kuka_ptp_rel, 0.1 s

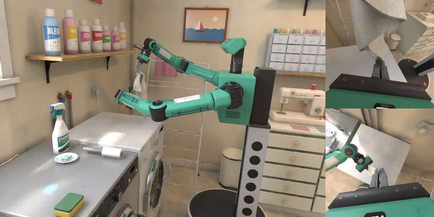R joints 102 18 -70 73 -99 93 20, 725 -42 393, 40 21 -89, 57 -82 7, 4. L joints 76 19 -73 58 127 -81 -82, 688 0 134, -33 -76 -55, -91 41 -2, 2. Torso joints 618. Camera 148 1584 603, 22 -94 -27, -97 -24 4

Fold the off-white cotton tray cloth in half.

R: PTP_REL {A1 -0.04, A2 0.05, A3 -0.23, A4 -0.08, A5 -0.54, A6 0.21, A7 3.98}
R: GRIP(6.3)
L: PTP_REL {A1 0.99, A2 1.06, A3 -0.29, A4 1.18, A5 -1.23, A6 0.17, A7 1.26}
L: GRIP(0.4)
